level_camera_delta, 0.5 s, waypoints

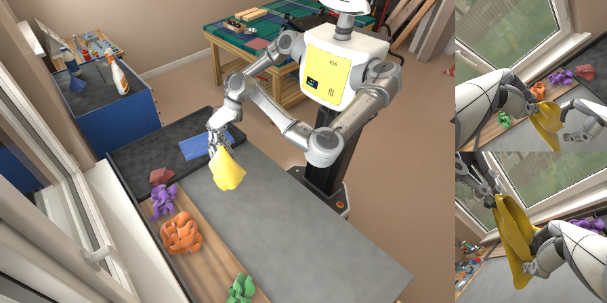R -62 841 778, 54 41 -74, -81 0 -59, 28, tips 15 29 134, 25 72 135, 6 73 135, -11 73 131. L -84 699 747, 0 100 0, 81 0 59, 0, tips 17 -42 135, 24 -56 136, 7 -57 136, -11 -49 130. Base. Camera 1061, -5 72 70, 100 7 0

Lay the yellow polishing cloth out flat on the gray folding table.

R500500500500500500489t501505500i500495500m500495500r500495500 L499500500499500501500t503477491i498514494m499508496r500500500 B500499500
